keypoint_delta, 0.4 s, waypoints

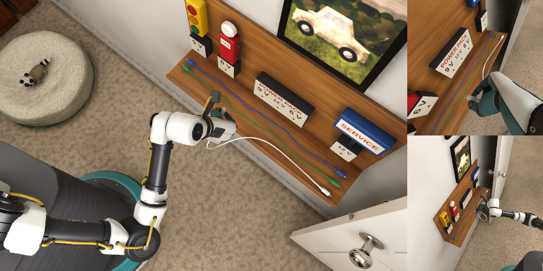R -13 959 390, -3 69 72, 81 44 -39, 2, tips 16 34 124, 16 58 126, 7 44 65, -10 42 58, -22 41 53. Base. Camera 1105, -7 95 32, 100 7 0

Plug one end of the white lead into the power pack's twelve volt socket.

R576519472534503497522501495t500509498i501492498m500500501r500500501l500500500 B500501500
